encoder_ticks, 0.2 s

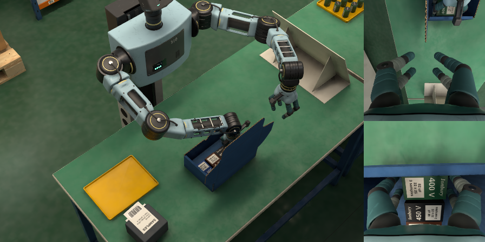R joints 69 4 -94 68 77 -66 65, 469 82 822, 0 21 -98, 100 1 0, 96, tips 18 -56 131, 19 56 132, -19 56 131, -19 -56 131. L joints 87 36 -73 74 -96 104 -142, 564 217 1062, 0 0 -100, -100 0 0, 36, tips 19 26 131, 19 -26 131, -19 -26 131, -19 26 131. Torso joints 727. Base. Camera 1189 -815 2500, -47 39 -80, 65 76 -1
2832,2092,977,2823,2926,1297,2788,96,18,-56,131,19,56,132,-19,56,131,-19,-56,131,3041,2454,1219,2893,951,3233,428,36,19,26,131,19,-26,131,-19,-26,131,-19,26,131,727,0,0,2048

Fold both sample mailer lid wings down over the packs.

2838,2098,979,2835,2928,1291,2792,97,18,-57,131,19,56,132,-19,56,131,-19,-56,131,3041,2454,1219,2893,951,3233,428,36,19,27,131,19,-26,131,-19,-26,132,-19,26,131,727,0,0,2048
